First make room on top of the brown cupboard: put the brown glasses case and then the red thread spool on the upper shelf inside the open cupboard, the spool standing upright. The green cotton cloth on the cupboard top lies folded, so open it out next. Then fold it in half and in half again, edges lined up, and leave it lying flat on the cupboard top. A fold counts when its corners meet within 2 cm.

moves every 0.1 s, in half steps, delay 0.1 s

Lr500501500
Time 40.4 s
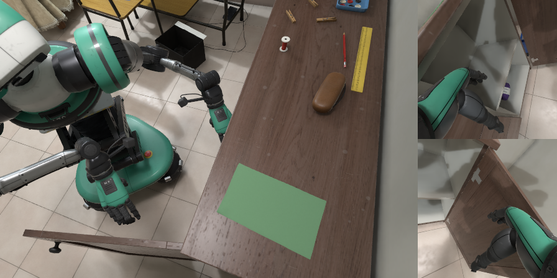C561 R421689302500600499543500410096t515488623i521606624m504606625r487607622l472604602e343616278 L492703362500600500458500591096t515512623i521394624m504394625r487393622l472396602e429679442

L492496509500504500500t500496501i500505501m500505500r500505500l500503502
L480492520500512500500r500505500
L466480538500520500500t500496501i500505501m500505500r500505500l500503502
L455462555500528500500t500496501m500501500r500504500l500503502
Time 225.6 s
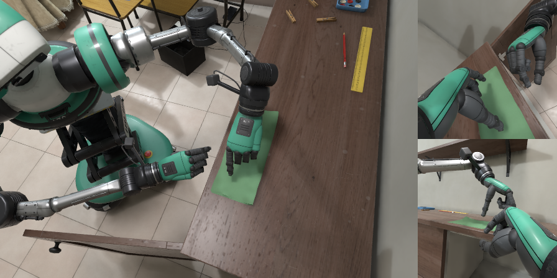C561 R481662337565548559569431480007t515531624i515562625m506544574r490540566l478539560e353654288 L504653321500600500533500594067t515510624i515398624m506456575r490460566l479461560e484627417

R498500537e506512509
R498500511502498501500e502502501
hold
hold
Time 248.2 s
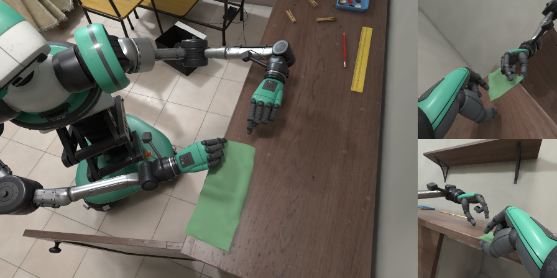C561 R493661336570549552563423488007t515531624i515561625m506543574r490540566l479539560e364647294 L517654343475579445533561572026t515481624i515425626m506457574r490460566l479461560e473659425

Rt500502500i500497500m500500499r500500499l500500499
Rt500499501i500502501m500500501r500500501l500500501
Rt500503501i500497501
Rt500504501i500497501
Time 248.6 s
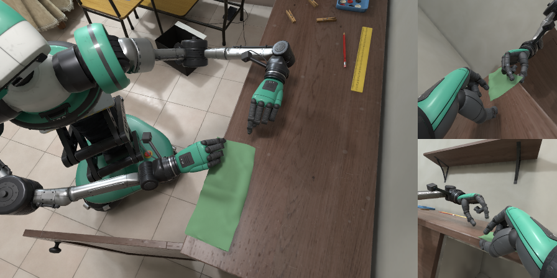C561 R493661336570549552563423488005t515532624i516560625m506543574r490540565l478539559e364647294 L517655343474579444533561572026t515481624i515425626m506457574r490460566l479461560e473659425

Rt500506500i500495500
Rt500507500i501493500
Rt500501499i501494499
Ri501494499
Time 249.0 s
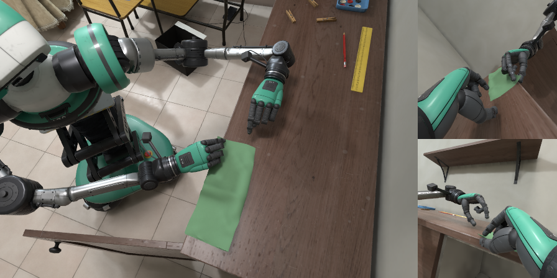C561 R493661336570549552563423488000t516536625i516554626m506543574r490540566l478539559e364647294 L517655343474579444533561572026t515481624i515425626m506457574r490460566l479461560e473659425

Ri501495499
hold
Rt499503500i500499500
Rt499507499i500497499m500500498r500500498l501500499
Ri501496499m500500497r500500497l501500497
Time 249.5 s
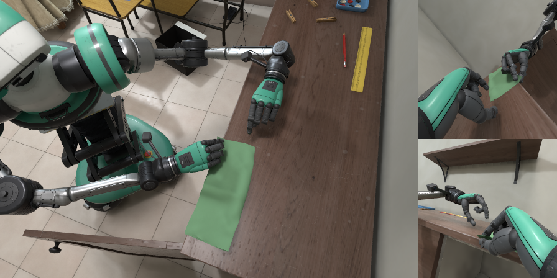C561 R493661336570549552563423488000t516535625i517550625m506544574r490540565l479539559e364647294 L517655343474579444533561572026t515481624i515425626m506457574r490460566l479461560e473659425

Rt500507498m500500497
Ri501495498m500500497r500500497l500500498
Rm500500497r500501498l500501498
hold
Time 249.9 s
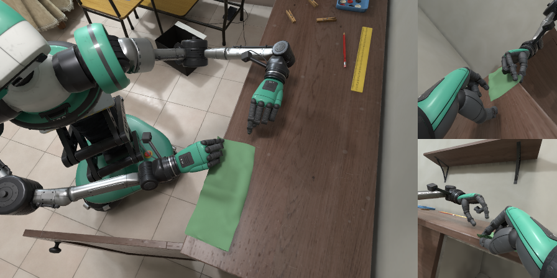C561 R493661336570549552563423488000t516536625i517550625m506544570r490540562l479539556e364647294 L517655343474579444533561572026t515481624i515425626m506457574r490460566l479461560e473659425

hold
R501490498506500499500r499500499
R502480497513500499500
R502470497519500500500
R503464495523500501500
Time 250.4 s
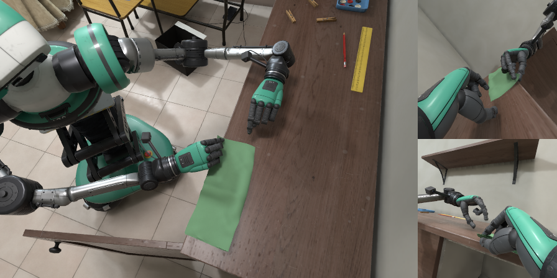C561 R493658336570545555562424484000t516536625i517550625m506544569r490541561l479540555e364647294 L517655343474579444533561572026t515481624i515425626m506457574r490460566l479461560e473659425

R503464495524500499500
R505466496523500498500
R504472498520500499500
R501478498516500498500
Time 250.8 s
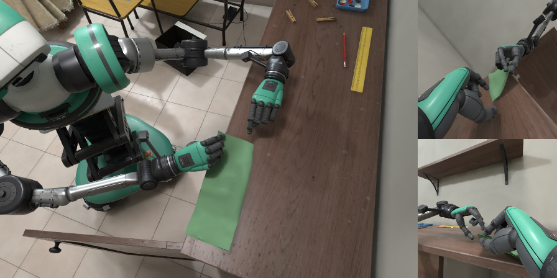C561 R494650335570535562562428471000t516536625i517550625m506544569r490541561l479540555e365646294 L517655343474579444533561572026t515481624i515425626m506457574r490460566l479461560e473659425

R500488500
R500496500503500499500
hold
hold
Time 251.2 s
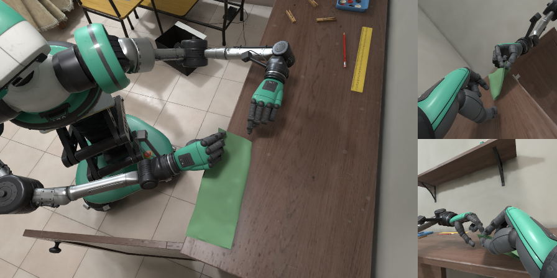C561 R494648335570531564562429467000t516536625i517550625m506544569r490541561l479540555e365646294 L517655343474579444533561572026t515481624i515425626m506457574r490460566l479461560e473659425

hold
L492500497497494501500i500502499
L484502495494486501500t500496500i500507499m500500499r500500499l500500499
L477502492490478501500t500498500i500503500m500500501r499500500e457542522
L470504491487470501500i500501500m500500501r499500500e445550526
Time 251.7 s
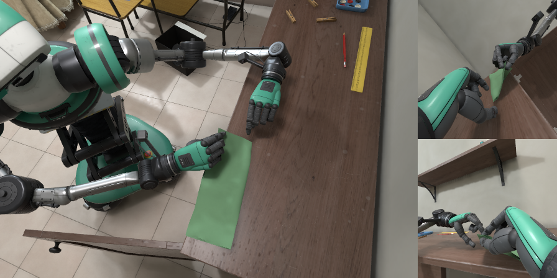C561 R494648335570531564562429467000t516536625i517550625m506544569r490541561l479540555e365646294 L515655342478577441527563572022t515480624i515429625m506457574r490460566l479461559e467665427

L468504491488468504500t500495499i500505499m500500498r500499498l500499499
L468504487488470504500t500500501i500501500m500499500r501500500l500500501
L472502480489476502500t500496500i500505500m500500499r500500499l500500499
L478502474492484502500t500501501i500498501m500500501r500500501l500500501
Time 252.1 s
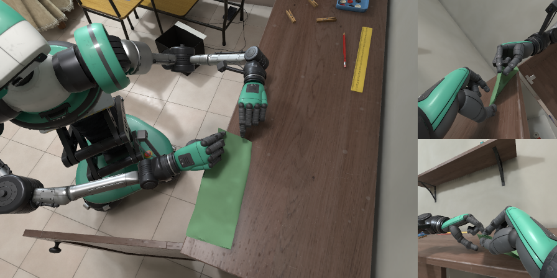C561 R494648335570531564562429467000t516536625i517550625m506544569r490541561l479540555e365646294 L509656339490572431511569571018t515477624i515431625m506457573r490460565l479461559e457673431

L483502470m500500501
L488500466i500497500r500500501
L490500467
L491500473
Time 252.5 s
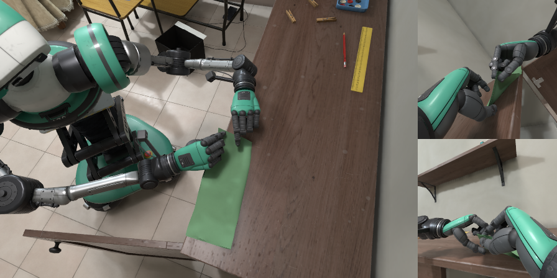C561 R494648335570531564562429467000t516536625i517550625m506544569r490541561l479540555e365646294 L505656332494569428506572569020t515478625i515429625m507456574r490460566l478461560e455676431

L495500485
L499498494
hold
hold
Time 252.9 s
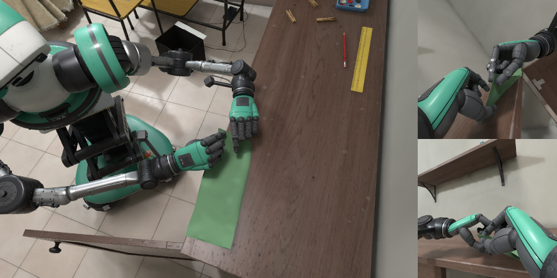C561 R494648335570531564562429467000t516536625i517550625m506544569r490541561l479540555e365646294 L504656329494569428506572569020t515478625i515429625m507456574r490460566l478461560e455676430

L505498496500504500500
L512496493500508500500
L515492491500510500500
L516490489500510500500
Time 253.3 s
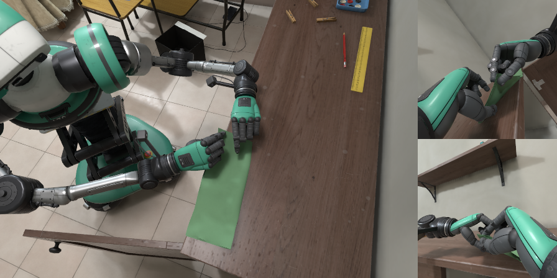C561 R494648335570531564562429467000t516536625i517550625m506544569r490541561l479540555e365646294 L506656328492569428508572569020t515478625i515429625m507456574r490460566l478461560e458675429

L518486490
L517486492500502500500
L515486491
L513486491e517484496
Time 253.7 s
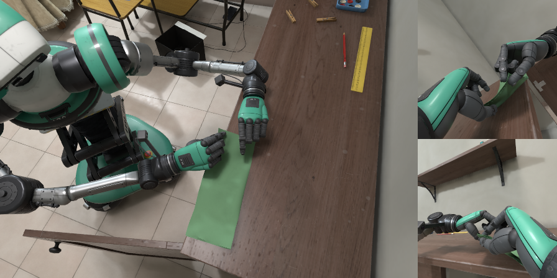C561 R494648335570531564562429467000t516536625i517550625m506544569r490541561l479540555e365646294 L510653326488569429511572569020t515478625i515429625m507456574r490460566l478461560e464671425

L508490495
hold
hold
hold
L500500500501502498500t500498500
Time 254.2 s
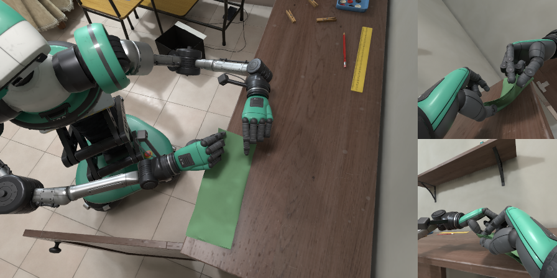C561 R494648335570531564562429467000t516536625i517550625m506544569r490541561l479540555e365646294 L511651325488569429511572569020t515478625i515429625m507456574r490460566l478461560e465670425

L500504500506506499500t500495499i500502500
L500506500511508498500t500493498i500505499m500500498r500500498l501500498
L500504500514506497500t500498500i500503500m499500500r500500501l501500500
L500502500514502497500t500497500i500503500m500500499r500500499l501500500
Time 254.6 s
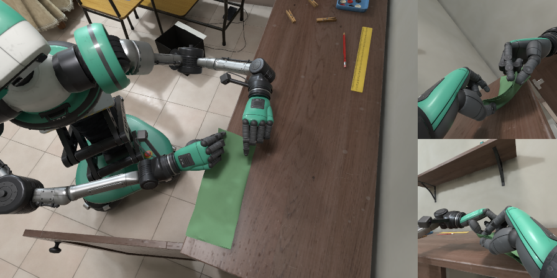C561 R494648335570531564562429467000t516536625i517550625m506544569r490541561l479540555e365646294 L511653325487573433515568572013t515472624i515432625m507456573r490460565l479461559e467668425

L500502500514500497500t500501501i500500501m500500501r500500501l500500501
L500502500514500497500t500497500i500504500
L500500500512500496500t500498500i500502500
L499500502511500498500t500495499i500506499m500500498r500500498l500500498
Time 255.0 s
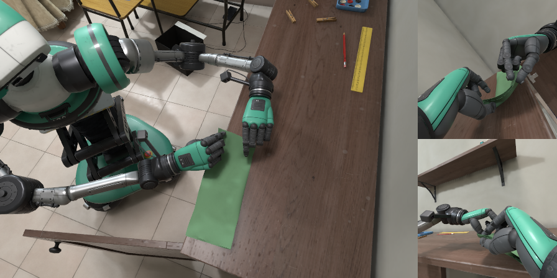C561 R494648335570531564562429467000t516536625i517550625m506544569r490541561l479540555e365646294 L511654325488581442517559579010t515471624i515435625m506457574r490460566l479461560e470662426

L499502502511500498500t500497500i500504500m500500501r500500501l501500500
L499502502511500498500t500498499i500503499m499500500r500499500
L501500503t500501500i500501500m500500501r500500501l500500501
L501500503t500497500i500504500
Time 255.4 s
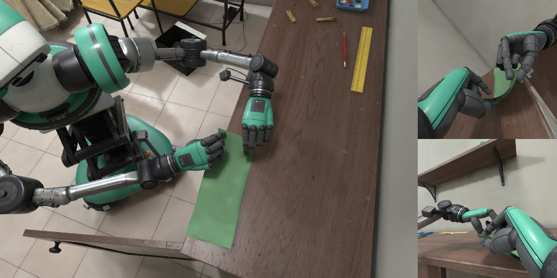C561 R494648335570531564562429467000t516536625i517550625m506544569r490541561l479540555e365646294 L511654326489585448518553583005t515468624i516439625m506457574r490460566l479461559e472660426

L500502504t500498501i500502501
L500502504t500497500i500504500
L500502504t500496500i501505500
Lt500496500i501505500
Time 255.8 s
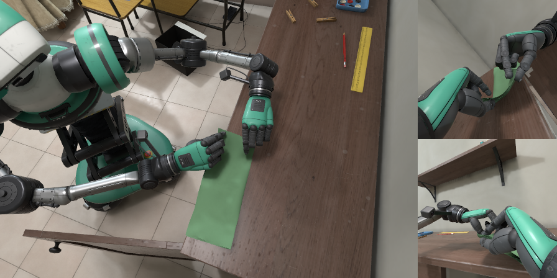C561 R494648335570531564562429467000t516536625i517550625m506544569r490541561l479540555e365646294 L512655327489585448518553583000t515465624i516443625m506457574r490460566l479461560e471660426

L501500503i501505500
Lt499496500i500505500
Lt499496500i500505499
Lt500495500i501505499
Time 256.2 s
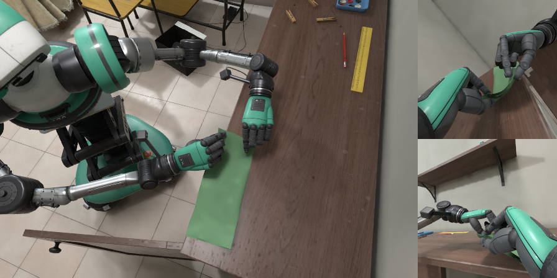C561 R494648335570531564562429467000t516536625i517550625m506544569r490541561l479540555e365646294 L512655327489585448518553583000t515462625i516447626m506457574r490460566l479461560e471660426

Lt500494500i501506499
Lt500493499
Lt500495498i500505498
Lt501491496i501509497m500500498r500500498l500500498
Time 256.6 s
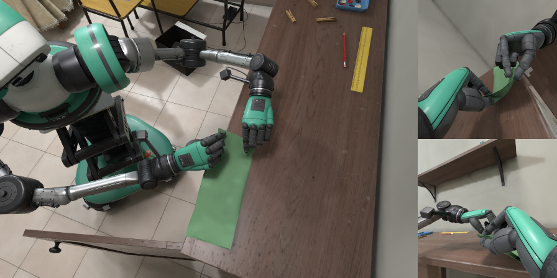C561 R494648335570531564562429467000t516536625i517550625m506544569r490541561l479540555e365646294 L512655327489585448518553583000t515461626i516447626m506457574r490460566l479461560e471660426

Lt501491497m500500497r500500497l501500497
Lt501491497m500500497r500500497
Lm500500497r500500497l501499497
Lm500500497r500500497
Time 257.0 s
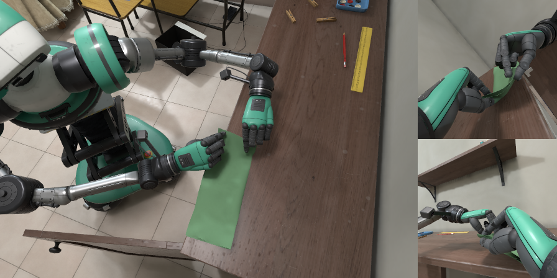C561 R494648335570531564562429467000t516536625i517550625m506544569r490541561l479540555e365646294 L512655327489585448518553583000t515462625i516448626m506457570r490460563l479461556e471660426

Lm500500497l500500498
Lm500500497r500499498l500499498
Lm500499498
hold
Lr499499499
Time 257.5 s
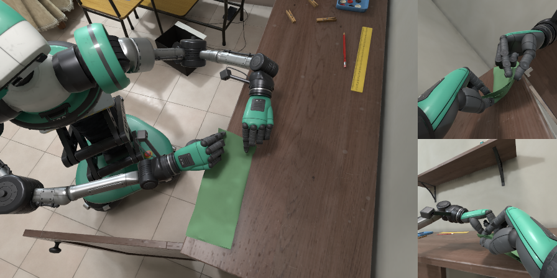C561 R494648335570531564562429467000t516536625i517550625m506544569r490541561l479540555e365646294 L512655327489585448518553583000t515461625i516448626m506456566r490459559l479459553e471660426

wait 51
Re499488497
R499496502e503470495
Re506456494
R500496500e509450497
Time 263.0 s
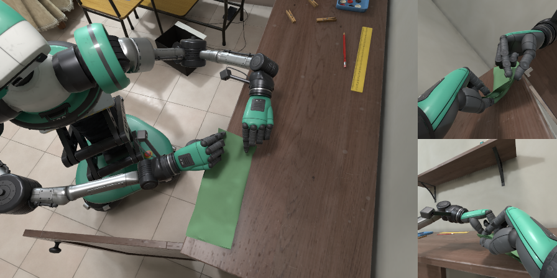C561 R494648335570531564562429467000t516536625i517550625m506544569r490541561l479540555e365643294 L512655327489585448518553583000t515461625i516448626m506456566r490459559l479459553e471660426

Re512446500
Re513442506
R500496500e512444510
Re509464508
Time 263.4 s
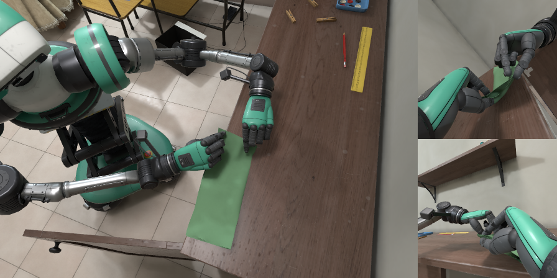C561 R494648335570531564562429467000t516536625i517550625m506544569r490541561l479540555e368632294 L512655327489585448518553583000t515461625i516448626m506456566r490459559l479459553e471660426

hold
hold
hold
hold
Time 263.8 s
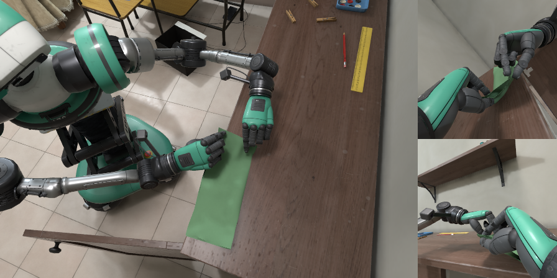C561 R495648335570531564563430466000t516536625i517550625m506544569r490541561l479540555e369627295 L512655327489585448518553583000t515461625i516448626m506456566r490459559l479459553e471660426

hold
hold
R500496500504502500500 L501494498
R501492498508502503500e496516495 L504486498502498501500
R505490496514502504500e493524496 L506478499503498499500
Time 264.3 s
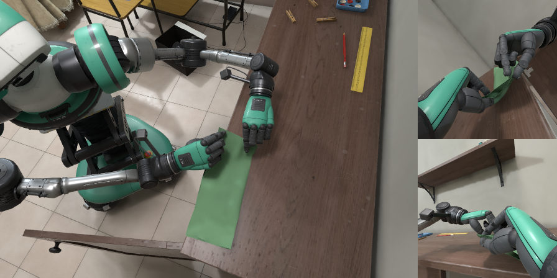C561 R495647335570530565563431464000t516536625i517550625m506544569r490541561l479540555e368629294 L512654327489585448517553583000t515461625i516448626m506456566r490459559l479459553e472659426

R506488494522504507500e493528496 L508474498503498499500
R507484493525506509500e493532496 L513468499503498499500
R508480491530506509500e492536497 L513462499506498499500
R507478493532506509500e496536500 L511458498506496499500
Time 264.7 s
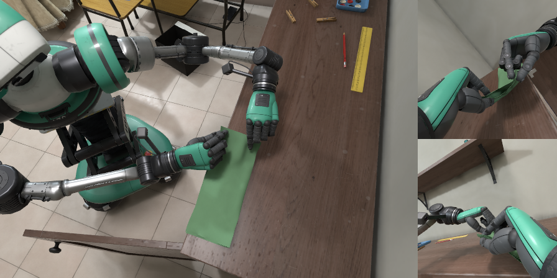C561 R496644334571524567565441452000t516536625i517550625m506544569r490541561l479540555e367634294 L514648327491586450516551585000t515461625i516448626m506456566r490459559l479459553e474656425

R507478493532506509500e499524502 L511460498506496499500
R507478493531506508500 L509462497506498499500
R506478494531504508500 L508462495506498499500
R506478494532504506500 L508464495506498499500
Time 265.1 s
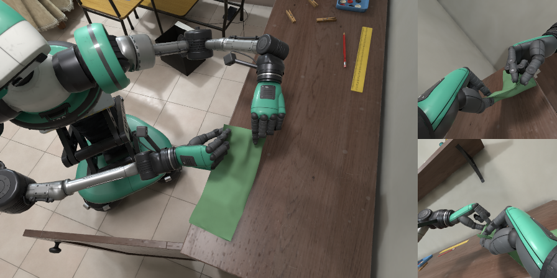C561 R498639332572512568566459438000t515536625i517550625m506544569r490541561l479540555e367638294 L517640326492588454515547587000t515461625i516448626m506456566r490459559l479459553e478649424

R504476493532506506500 L508466495506498499500
R503478495532506506500 L505468496506498499500
R503478495533506504500 L503466495506498499500
R503478495531506503500 L504466493506496499500
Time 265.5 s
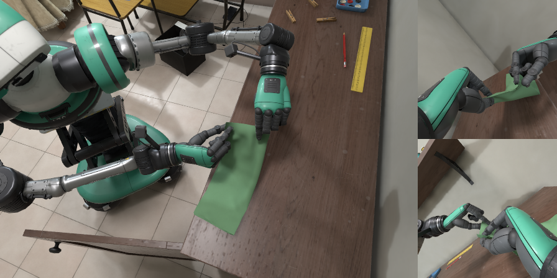C561 R499633331574499567565479427000t515536625i517550625m506544569r490541561l479540555e367635294 L518633325493590458514543589000t515461625i516448626m506456566r490459559l479459553e481642422

R502478494530506505500 L504470493506498499500
R500482496526504505500 L503474495506498499500
R501484498522502502500 L502478497
R501488498516502501500 L501484498503498499500
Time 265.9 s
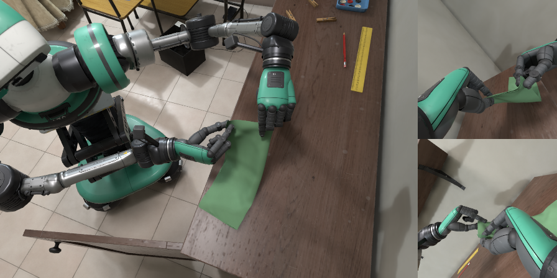C561 R500629330577488563563497423000t515536625i517550625m506544569r490541561l479540555e368633294 L519627324495592462513539591000t515461625i516448626m506456566r490459559l479459553e482634420

R501492498511502502500 L501490498
L500494500
hold
hold
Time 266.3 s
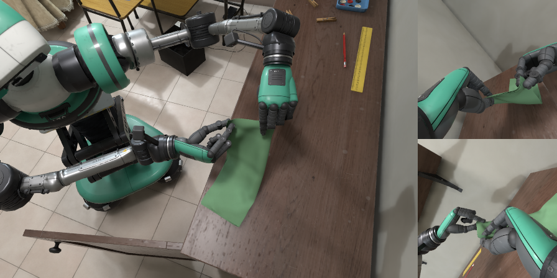C561 R500627329577485561563503422000t515536625i517550625m506544569r490541561l479540555e368632294 L519625324495593463512538592000t515461625i516448626m506456566r490459559l479459553e483632420

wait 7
L500498500
hold
hold
hold
hold
hold
R497500493503502502500 L498500489506504499500
R496500483507506507500 L497500475508506498500
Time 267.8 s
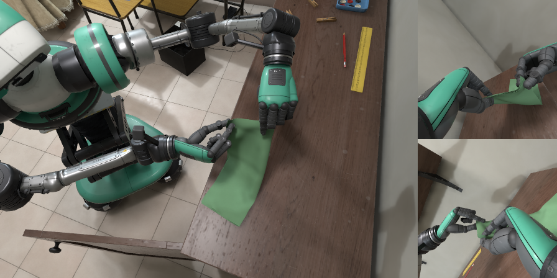C561 R500627329577485561562503422000t515536625i517550625m506544569r490541561l479540555e368632294 L519625323495593463512537592000t514461625i516448626m506456566r490459559l479459553e483632420

R496500473511510512500 L495500459514510497500
R494502465514514516500 L493502448519512496500
R490506460519516519500 L490504441522512495500
R488510459522518521500e485468490 L488508440522512495500
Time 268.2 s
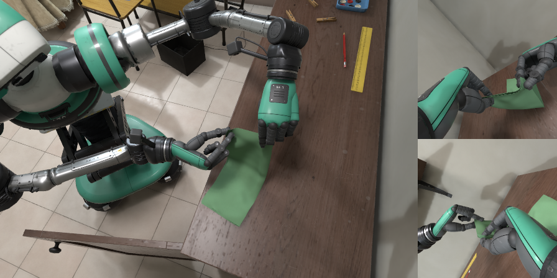C561 R499629322585488552553519417000t515536625i517550625m506544569r490541561l479540555e366623293 L518626313495597478522523595000t514461625i516448626m506456566r490459559l479459553e484612411

R484512461522518521500 L486512444520510494500
R482516465523518520500 L485516450522508492500e497462438
R479516465523520520500e488482492 L483518456522506492500e496470440
R478520467523522520500e489496491 L481520459519506493500e493472444
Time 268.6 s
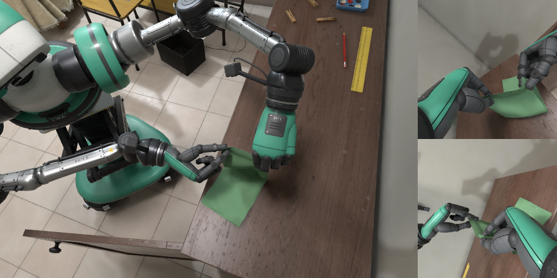C561 R496632312593494537536540416000t515536625i517551625m506544569r490541561l479540555e364618291 L515630302498600495529506596000t514461625i516448626m506456566r490459559l479459553e483602396

R479522470523520520500m500500499e493498493 L481520459519506493500e490474446
R481524471524520518500e495494497 L482526462519504493500e490480446
R481526471524522518500t501507498i501494498 L481528464518504495500
R480532475524522518500t501506498 L482534465516504494500
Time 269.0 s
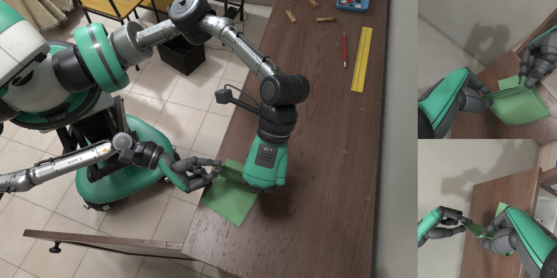C561 R491638305598502521516559421000t515537624i517550625m506544568r490541561l479540555e362617289 L511636294503600509533491594000t514461625i516448626m506456566r490459559l479459553e481597384

R482534476522522517500 L484536466516504494500
R482538476521522516500 L483538470516504494500
R484534480519520515500 L484536473513504494500
R486528484517516514500 L486530477510504495500
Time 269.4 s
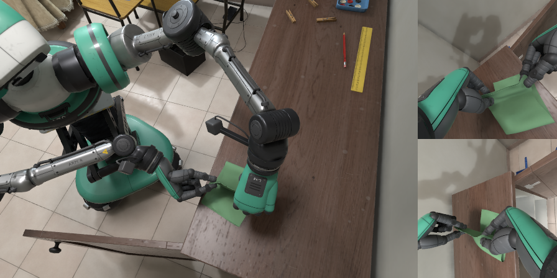C561 R488646299599511506496572431000t515537624i517550625m506544568r490541561l479540555e363619290 L507644288507598521535478591000t514460625i516448626m506456566r490459559l479459553e479597374

R489520491512512510500 L491520485507502497500e498510477
R493512493508508505500 L494512491504502498500e501512487
R498504496503504502500 L498506496
hold
